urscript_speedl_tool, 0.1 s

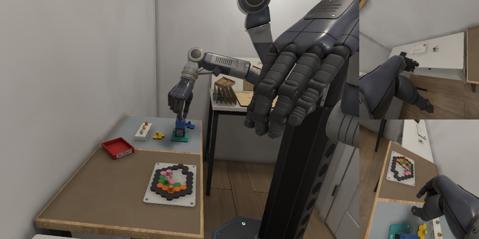R 19 302 739, -3 100 -3, -48 -4 -87, 12, tips 15 28 125, 15 66 125, 7 44 74, -10 41 66, -21 39 60. L 141 95 257, 0 100 0, 85 0 53, 96, tips 15 12 123, 21 -106 124, 4 -106 125, -13 -107 122, -28 -104 102. Base. Camera 443, 1 39 92, 100 -3 0

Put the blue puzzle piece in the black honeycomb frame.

speedl(in_tool([-0.049, -0.113, -0.009, -0.01, -0.02, 0.67]), a=5) # right
rq_move(222) # right
set_thumb([0.000, 0.000, 0.000]) # right
set_index([0.000, 0.000, 0.000]) # right
set_middle([0.000, 0.000, 0.000]) # right
set_ring([0.000, 0.000, 0.000]) # right
set_little([0.000, 0.000, 0.000]) # right
speedl(in_tool([0.000, 0.000, 0.000, 0.00, 0.00, 0.00]), a=5) # left
rq_move(0) # left
set_thumb([0.000, 0.000, 0.000]) # left
set_index([0.000, 0.000, 0.000]) # left
set_middle([0.000, 0.000, 0.000]) # left
set_ring([0.000, 0.000, 0.000]) # left
set_little([0.000, 0.000, 0.000]) # left
set_base([0.000, 0.000, 0.00])
